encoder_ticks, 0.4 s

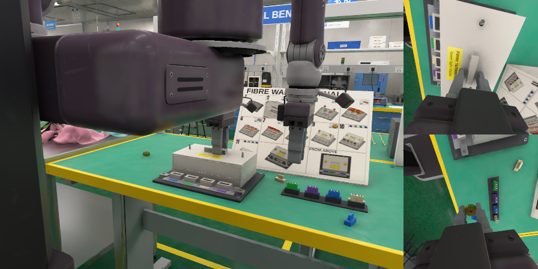R joints 11 47 5 121 1 6 -102, 385 -251 131, 0 0 -100, 100 -1 0, 25. L joints -26 60 17 70 -1 32 116, 490 -17 90, 0 1 -100, 100 0 0, 32. Torso joints 802. Base. Camera -259 -345 308, 87 45 -21, 46 -89 2
2172,2586,2110,3424,2061,2119,892,25,1754,2732,2245,2846,2039,2416,3372,32,802,0,0,2048

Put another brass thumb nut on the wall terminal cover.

2050,2617,2089,3346,2036,2186,757,15,1831,2660,2262,2907,2038,2410,3325,46,802,0,0,2048
